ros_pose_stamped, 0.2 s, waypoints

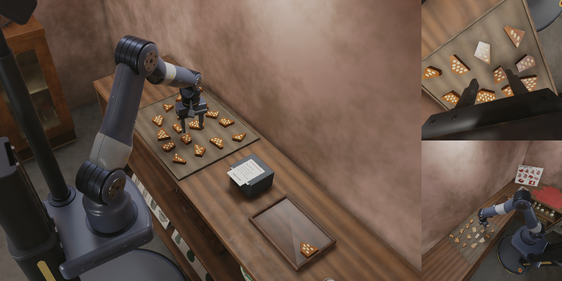R 469 237 108, 0 -1 -100, -99 15 0, 60. Base. Camera -22 -787 1130, 35 63 -69, 87 -49 0
pose: {position: {x: 0.4691, y: 0.2373, z: 0.1084}, orientation: {x: 0.654, y: -0.757, z: 0.003, w: 0.002}}
gripper: {position: 0.0602}
base: {forward: 0.0000, left: 0.0000, turn_left: 0.000}

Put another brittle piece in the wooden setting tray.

pose: {position: {x: 0.4640, y: 0.2700, z: 0.0927}, orientation: {x: 0.620, y: -0.784, z: -0.001, w: 0.001}}
base: {forward: 0.0000, left: 0.0002, turn_left: 0.000}
